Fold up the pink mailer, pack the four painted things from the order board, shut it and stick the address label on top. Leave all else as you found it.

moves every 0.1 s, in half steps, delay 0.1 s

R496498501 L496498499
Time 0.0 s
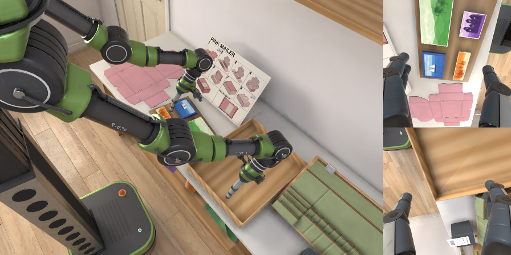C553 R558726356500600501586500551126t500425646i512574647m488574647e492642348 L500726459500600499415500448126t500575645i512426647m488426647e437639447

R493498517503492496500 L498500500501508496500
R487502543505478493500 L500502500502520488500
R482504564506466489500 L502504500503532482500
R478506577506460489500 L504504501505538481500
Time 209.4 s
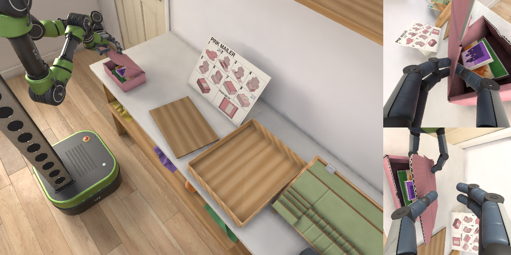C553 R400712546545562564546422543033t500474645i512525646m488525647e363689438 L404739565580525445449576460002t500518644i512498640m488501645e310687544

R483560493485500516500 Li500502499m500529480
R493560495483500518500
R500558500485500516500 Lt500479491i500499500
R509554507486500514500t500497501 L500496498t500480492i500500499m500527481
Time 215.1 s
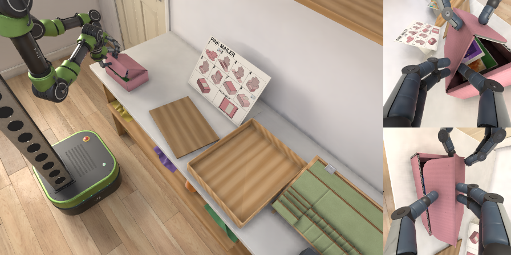C553 R399734544530578556553438558030t500476644i512523646m488524646e364690442 L400739570580525445448575459012t500527645i512496640m488499645e309687544

L428492574t500503500i500486505m500481502
Rt500501500i500499500m500499500 L443492556t500498500i500490503
L467492531t500495500i500494502
Lt500493500i500496501
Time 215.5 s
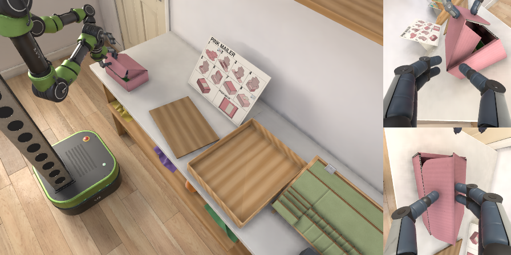C553 R399734544529578555553439559028t500477644i512522646m488522646e365690443 L389738582580525445448575459031t500529645i512481645m488480647e308687549

Rt500500501 Lm500499500
Rt500499501i500500501m500500501
Ri500502501m500501501
Ri500502500
R500500500t500497501i500503500m500502500 L500500498t500503500i500497500m500497500
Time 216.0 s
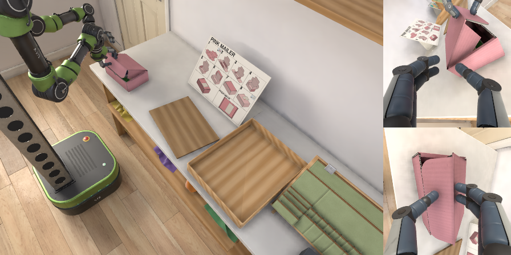C553 R399734544529578555553439559029t500476645i512523647m488523647e365690443 L388738583580525445448575459027t500523645i512479646m488478647e308687549

Ri500502500m500502500 L511504506510506504500t500511500i500488500m500489500
Rt500497501 L528510516523512506500t500516500i500484500m500484500
L540514527533518509500
L546516531537522512500i500492500
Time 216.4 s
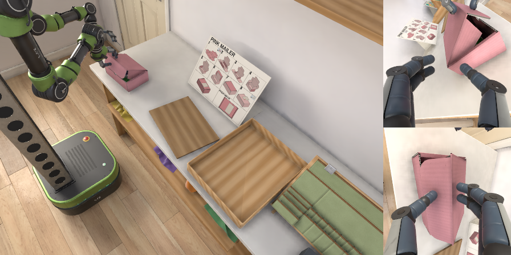C553 R399734544529578555553439559034t500474646i512525647m488525647e365690443 L391739584577531444445577467050t500535645i512467646m488467647e309686551

Rt500499500 L546516529539522512500
L546516529539522512500
L544516527539522512500
Rt500501500 L547518526539522512500
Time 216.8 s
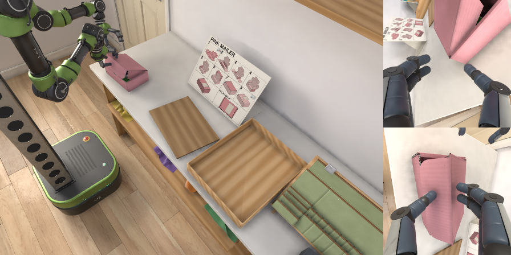C553 R399734544529578555553439559035t500472646i512525647m488525647e365690443 L398742590567548443437577491060t500539645i512462646m488462647e317683556

L548520520539522512500
L548522516539522510500
L552522506539522510500
L556524493539522510500
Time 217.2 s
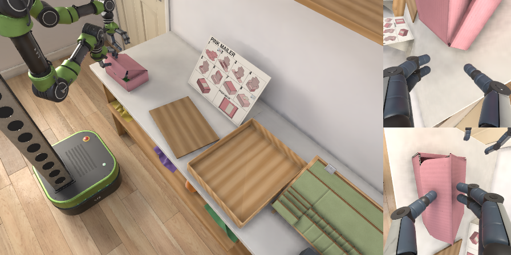C553 R399734544529578555553439559035t500473646i512525647m488525647e365690443 L406746594556564447433572516060t500539645i512462646m488462647e325680559

Rt500501499 L563528469539520512500
Rt500502499 L571532448539520512500
L572538428537520510500
L572540418535520510500
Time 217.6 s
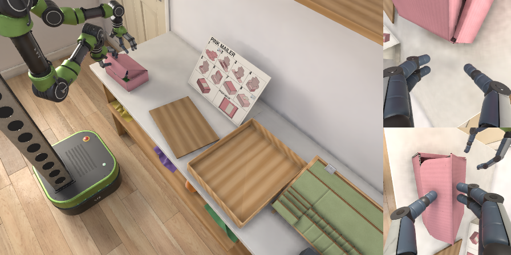C553 R399734544529578555553439559034t500474645i512525647m488525647e365690443 L416752589545578456432562539060t500539645i512462646m488462647e333677557

L557536420529516507500
L540528425521512505500
Rt500501501 L518518438514506504500
L501510452
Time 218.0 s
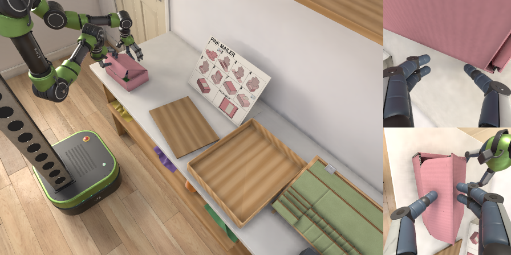C553 R399734544529578555553439559033t500474645i512525647m488525647e365690443 L426758576538586465434552554060t500539645i512462646m488462647e340675551

R504502503502500498500t500500501 L495506469
R507506505 L495502483
R513510508503498496500
R515510510503498496500
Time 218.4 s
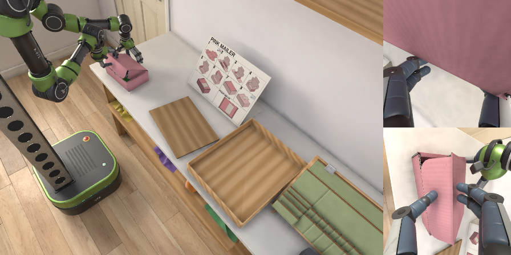C553 R400735545529578556552438558033t500474646i512525647m488525647e365690443 L425759572537587467434550556060t500539645i512462646m488462647e339677547

R509514507
R504518503
R497528495
R495538491500500500500
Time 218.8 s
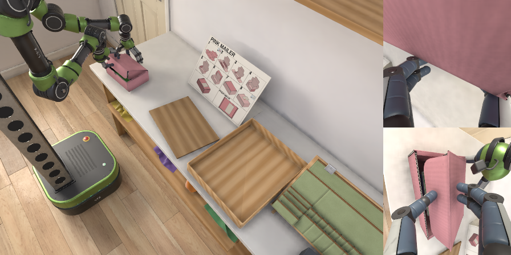C553 R401737546530577557551437558034t500474646i512525647m488525647e365690444 L425759571537587466434550556060t500539645i512462646m488462647e339677547

R493538491t500501499 Lt500499500
R495530491498500502500
R497516493489502506500
R499502496476504510500
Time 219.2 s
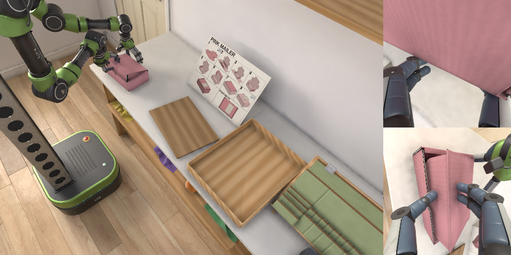C553 R400743545529578556552438559034t500474645i512525647m488525647e364690442 L425759571537587466434550556060t500539645i512462646m488462647e339677547

R500494498468506513500
R500492498463506515500 Li500500501
R500494498470506511500
Rt500500501
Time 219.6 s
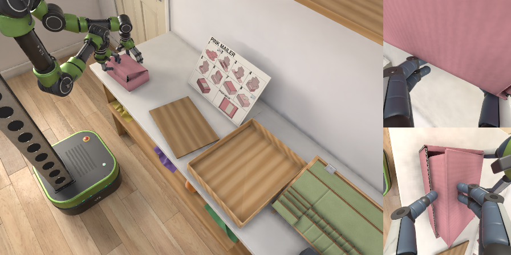C553 R401743544525588541558453567034t500474645i512525647m488526647e367689450 L425759571537587466433550556060t500539645i512462647m488462647e339677547

Rm500498500 Lt500500501
R498498498498500502500
Ri500499500
R498500498m500497499 Li500500499
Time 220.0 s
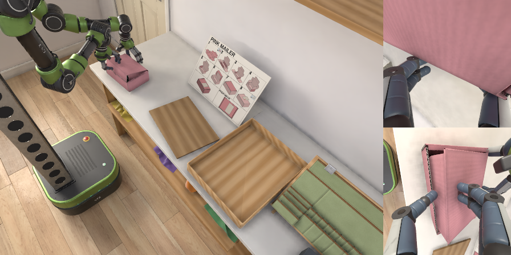C553 R401742544523590536559457568035t500474646i512526647m488526647e369689455 L425759571537587467433550556060t500539646i512462647m488462647e339677547

hold
R495502493t500492500i500508500m500506499 Lt500501499i500500499
R490506486t500484499i500519499m500516499
R483510481t500478500i500528499m500526499 Lt500500499
R481512479i500519499
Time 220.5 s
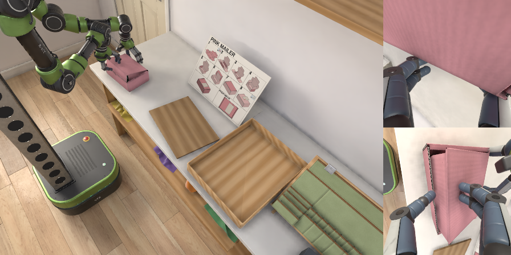C553 R400743543523590536559458568047t500468646i512532647m488531646e368689454 L425759571537587467433550556060t500539646i512462646m488462647e339677547

R481512481t500490500i500508500m500510500
R486512486m500501500
R489516492
R491524493i500499500
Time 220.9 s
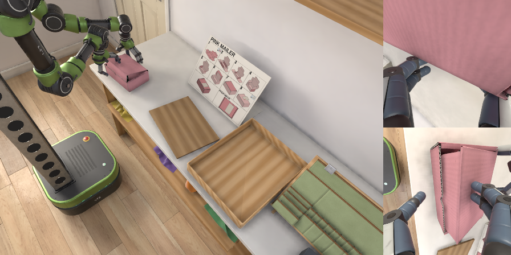C553 R397745540523590536559458568081t500451646i512549646m488550646e367689450 L425759571537587467433550556060t500539645i512462646m488462647e339677547

R491530493m500498501
R491532493i500498501m500497501
R493530493i500497501
R495528495i500497500m500496500
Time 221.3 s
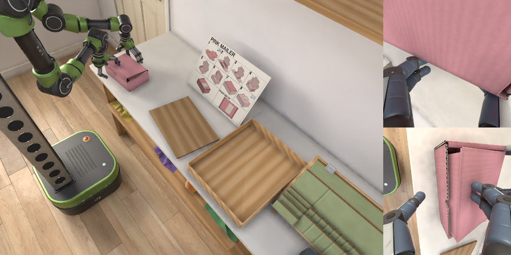C553 R396749539523590536560458568082t500451646i512550646m488550647e367689449 L425759571537587467433550556060t500539645i512462646m488462647e339677547

R494520497i500497500m500496500
R496512497m500496500
R498496498i500499500m500496500
R498482498i500501500 Li500500501
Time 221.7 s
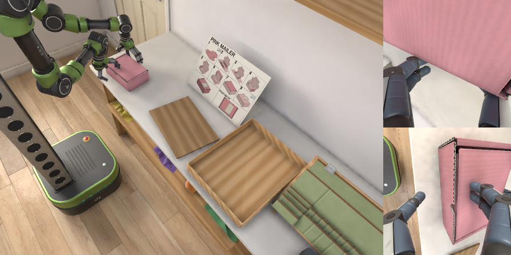C553 R396753539523590536559458568080t500451646i512547647m488549647e366690449 L425759571537587467433550556060t500539645i512462646m488462647e339677547

R507460509i500501500
R522440530m500501500
R526436541
R521450536m500502500
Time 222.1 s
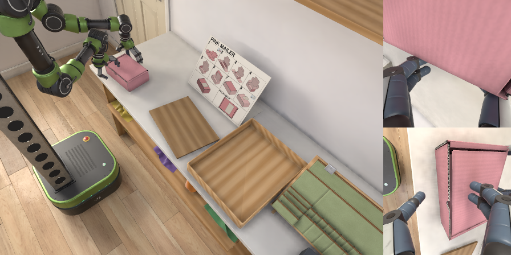C553 R397748540523590536559458568079t500451646i512548647m488546647e367689450 L425759571537587467433550556060t500539645i512462647m488462647e339677547

R509480520
R499516504 Li500500499
R495538495
R494544497
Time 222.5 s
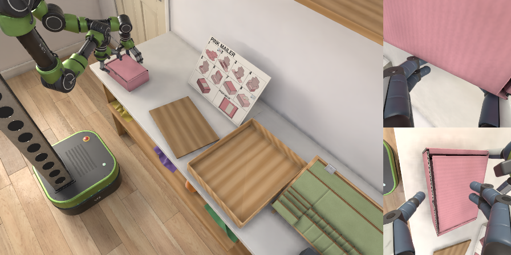C553 R399743545523591536560458568080t500451646i512548647m488547647e369689455 L425759571537587467433550556060t500539645i512462647m488462647e339677547

R502532502
R509518509
R514504514
R516500515
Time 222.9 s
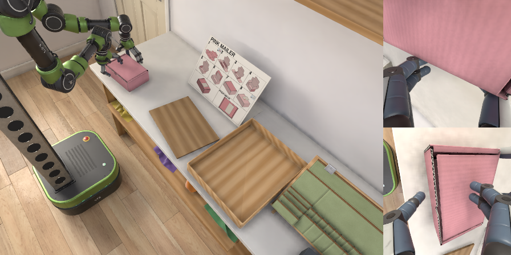C553 R400749545523590536560458568080t500451646i512548647m488547647e369689456 L425759571537587467433550556059t500539645i512462646m488462647e339677547

R516498515
R516496515
R513498510
hold
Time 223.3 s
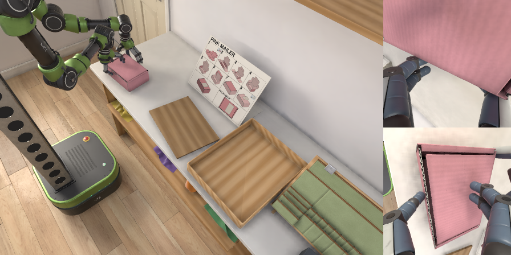C553 R402749548523591536559458568080t500450646i512548647m488547647e370688459 L425759571537587467433550556060t500539645i512462646m488462647e339677547

R498498498t500503500
R488498488
R479496479t500505500 Li500500501
R472488471
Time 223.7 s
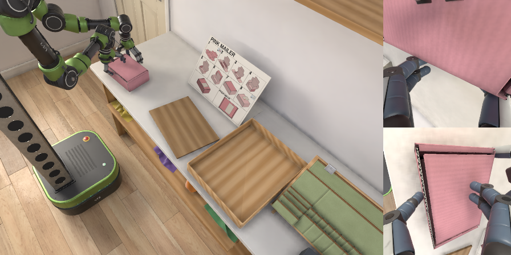C553 R403749548523591536560458568082t500448645i512548647m488547647e370688459 L425759571537587467433550556060t500539645i512462646m488462647e339677547

R474486474t500501500
R482488483t500499500 Lt500501501
hold
hold
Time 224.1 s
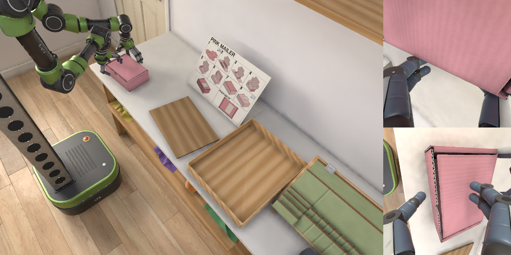C553 R399748544523590536559458568078t500452645i512548647m488547647e368689454 L425759571537587467433550556060t500539645i512462647m488462647e339677547

Li500500499
Lt500499499
R498496498t500504500i500496500m500496500 L497494504t500496499i500505499m500504500
R502482488t500512500i500488500m500488500 L498466524t500495500i500505500m500505500
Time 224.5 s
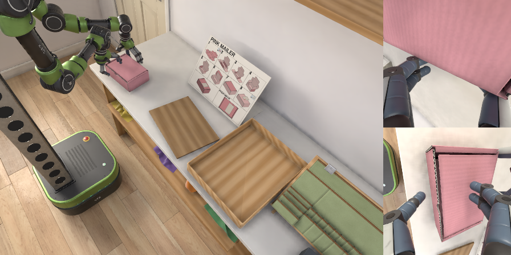C553 R399747544523590536559458568079t500451645i512548647m488547647e368689454 L425759571537587467433550555060t500539646i512462646m488462647e339677547

R505470481502500498500t500512500m500488500 L493436547t500495500m500505500
R508460475505502497500t500512500i500488500m500488500 L467422566t500495500i500505500m500505500
R508458473507502495500t500512500i500488500m500488500 L439426569t500495500i500505500m500505500
R513460472507502495500t500512500i500488500m500488500 L413432565500498498500t500495500i500505500m500505500
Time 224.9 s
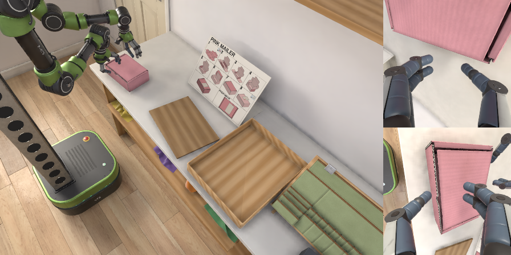C553 R400743541524590537559456567053t500464645i512535647m488535647e368689452 L423750579537587467433550556048t500533646i512468646m488468647e337677549

R517462470507504493500t500512500i500488500m500488500 L402436560500496498500t500495500i500505500m500505500
R521468469507504491500t500507499i500494499m500494499 L399440549501484494500t500495500i500505500m500505500
R525470468507504491500t500503500i500497500m500497500 L403444539500474490500t500495500i500505500m500505500
R528472466505506491500t500506498i500495499m500495499 L415452523500464488500t500495500i500505500m500505500
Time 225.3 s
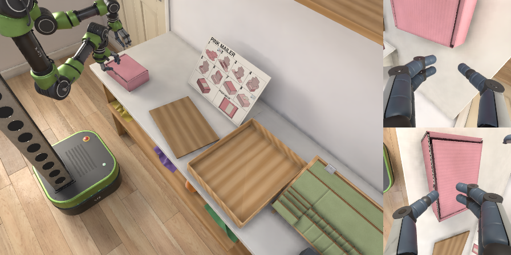C553 R403737536528587541559451564029t500477645i512524647m488523646e366690446 L407739589541586469432551552037t500528646i512474646m488474647e326682549

R530472464505506491500t500515495i500488497m500488497 L428462509498460486500t500495500i500505500m500505500
R530476464506506489500t500503499i500497499m500498499 L441470499498458486500t500495500i500505500m500505500
R532476465506506489500t500496502i500501501m500502501 L448476494498458486500t500495500i500505500m500505500
R532480465508506487500i500505502 L455478491500458486500t500495500i500505500m500505500
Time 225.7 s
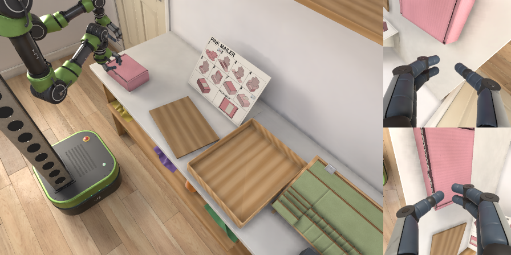C553 R408732531534584543558446561014t500485643i512517645m488517645e364690441 L396733591554582479426557536025t500522646i512479646m488479647e313687543

R532480465510506487500 L457480487500458484500t500495500i500505500m500505500
R530482464510506487500 L460480486500458484500t500495500i500505500m500505500
R532480465510508487500 L460480484500458484500t500495500i500505500m500505500
R532480465510508487500 L462480484499458484500t500495500i500505500m500505500
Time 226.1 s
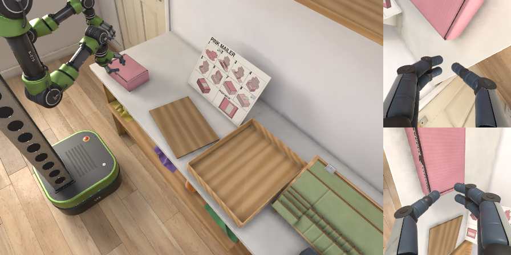C553 R414729525541579546556439556025t500478646i512521647m488521647e361689435 L389729590564577494425564518014t500516646i512485646m488485647e302689535

R532480465510506487500 L462480484499458484500t500495500i500505500m500505500
R532482463510506485500 L464482486498458486500t500495500i500505500m500506500
R532480463510506485500 L464482486500458486500t500495500i500505500m500506500
R532480463510508485500 L464482484500458484500t500495500i500505500m500506500
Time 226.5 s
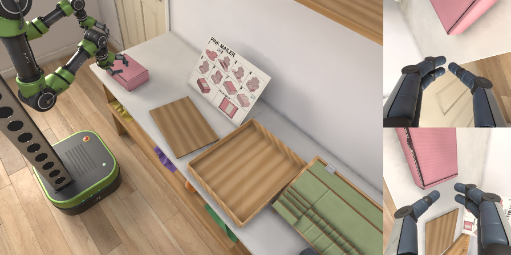C553 R419726519548573548553432550025t500478646i512521647m488521647e357688430 L383726588570571510429570499002t500510646i512490647m488491647e293690527

R532480463510508487500 L462480484500458484500t500496500i500505500
R532480463510508487500 L464480484500458484500t500490495i500508497m500508496
R530480462510506487500 L464480484499458484500t500480488i500516492m500516491
R530480464510506485500 L464480484499458484500t500475484i500520489m500521488
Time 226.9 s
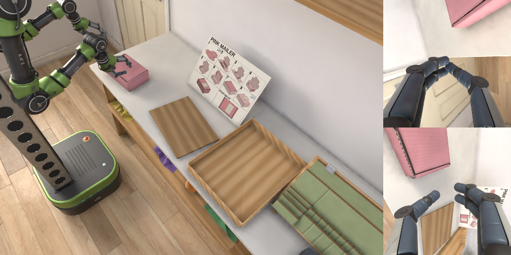C553 R425722513555566550550425544025t500478646i512521647m488521647e352687426 L377723586571564528438576483000t500504644i512496646m488496646e284689520

R530480464510506485500 L464480484499458484500t500476484i500520489m500521489
R532480465510506487500 L464480484500458484500
R530480464510506487500 L466480487500460486500t500480487i500517490m500518490
R520484475507506491500 L477484490500472490500
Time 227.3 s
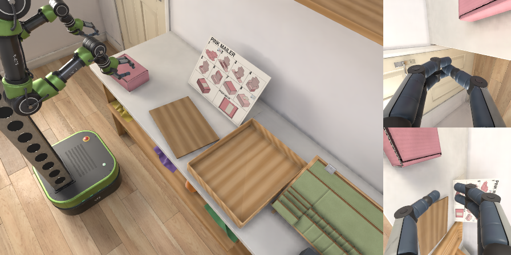C553 R430719508561560552546420538025t500478646i512521647m488521647e346686423 L372720584569559543449581470000t500500642i512499645m488500645e275686514

R510492485 L486492496501484494500
hold
hold
hold
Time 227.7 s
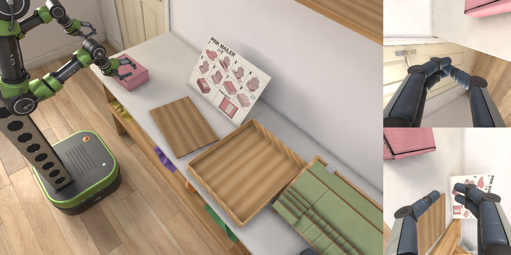C553 R433717505564556552544417534025t500478646i512521647m488521647e343685423 L369718583565556551457583465000t500499642i512499644m488500645e270685513

hold
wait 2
B500498500
B500495500
L500498498 B501491499
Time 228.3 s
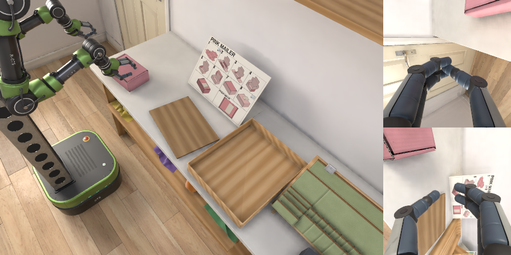C553 R433717505564556552544417534025t500478646i512521647m488521647e344685422 L369718583565556551457583465000t500499642i512499644m488500645e270685512

B502487498
B502482498
B502479498
B502476498
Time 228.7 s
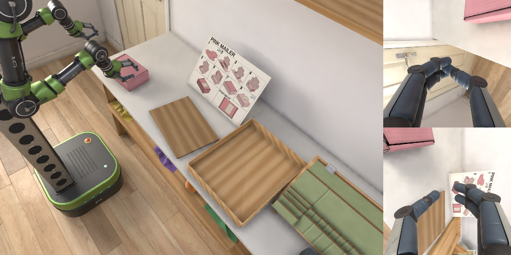C553 R437717501565556552544417534025t500478646i512521647m488521647e347685418 L373718579566556551457583465000t500499642i512499644m488500645e274685509

B502472498
B503468497
B503465496
B503462496
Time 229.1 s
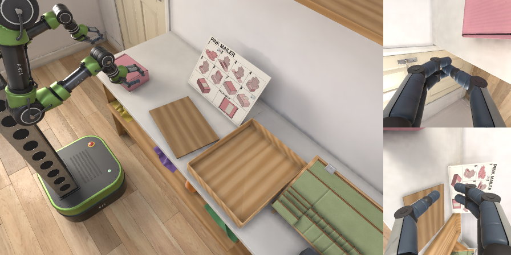C553 R444717493565556552544417534025t500478646i512521647m488521647e355685409 L381718572566556551457583465000t500499642i512499644m488500645e283685500

B504458496
B504455496
B504452496
B504450495
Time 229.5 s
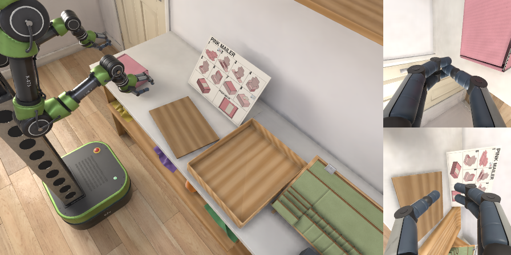C553 R458717476566556551545417533025t500478646i512521647m488521647e367685396 L396718556567556550456583466000t500499642i512499644m488500645e296685488

B505447495
B505444495
B505441495
B505439494
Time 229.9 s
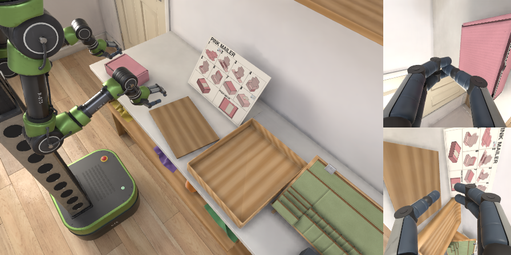C553 R474717458566556550545417533025t500478646i512521647m488521647e382685379 L413718538567556549456583466000t500499642i512499644m488500645e312685471

B505437494
B506435494
B506434493
B506432493
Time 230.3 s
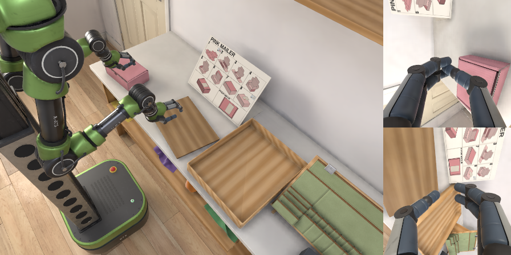C553 R493717435567556549546417532025t500478646i512521647m488521647e399685358 L434718517568556548455583467000t500499642i512499644m488500645e331685452

B506431494
B506429494
B506428493
B506428493
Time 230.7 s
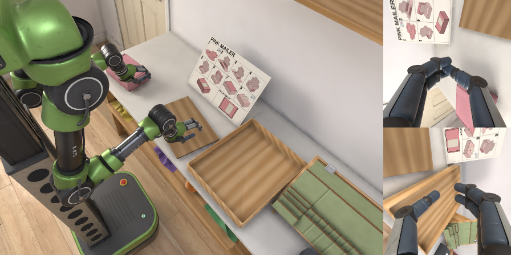C553 R514718410568556547547417531025t500478646i512521647m488521647e418685334 L456718493569556546454583468000t500499642i512499644m488500645e352685429

B506427493
B506427493
B506427493
B506427493
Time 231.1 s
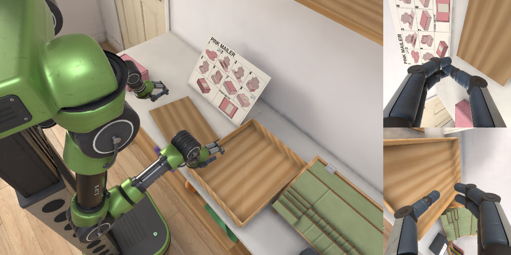C553 R534718382569556546547417530025t500478646i512521647m488521647e437685309 L478718466570556545454583469000t500499642i512499644m488500645e373685406

B506426493
B507427493
B506428493
B506428493
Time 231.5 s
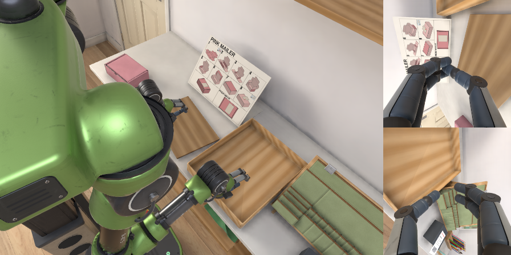C553 R555717354570556544548417529025t500478646i512521647m488521647e456685283 L500718440571556543453583470000t500499642i512499644m488500645e394685381

B506429493
B506431493
B506433494
B506434494
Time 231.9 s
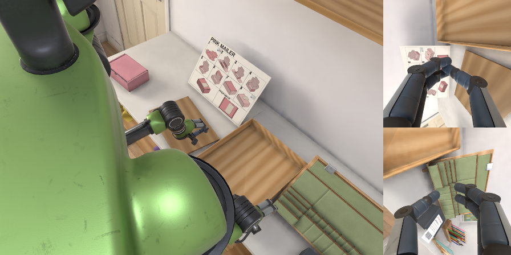C553 R574718327571556543549417528025t500478646i512521647m488521647e474685258 L521718413572556542452583471000t500499642i512499644m488500645e414685357

B505435494
B505437494
B505440494
B505443494
